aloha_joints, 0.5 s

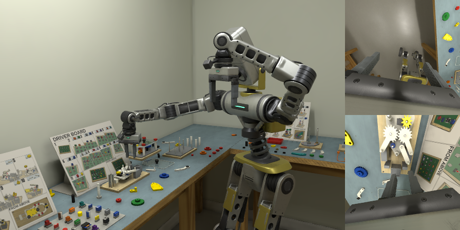R joints 68 46 -63 69 -112 99 -31, 523 -371 115, -6 -10 -99, 76 -65 2, 29. L joints 134 44 -96 86 -59 116 -132, 402 236 462, 0 0 -100, 0 -100 0, 110. Torso joints 448. Base. Camera 1120 1125 629, -49 -85 -19, -87 50 -2
[2.330, 0.762, -1.676, 1.499, -1.025, 2.016, -2.308, 1.00, 1.188, 0.806, -1.104, 1.204, -1.954, 1.731, -0.544, 0.26, 0.448, 0.000, 0.000, 0.000]

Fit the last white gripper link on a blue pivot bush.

[2.330, 0.762, -1.676, 1.498, -1.026, 2.016, -2.308, 1.00, 1.009, 1.049, -0.972, 1.599, -1.826, 1.737, 0.312, 0.26, 0.448, 0.000, 0.000, 0.000]
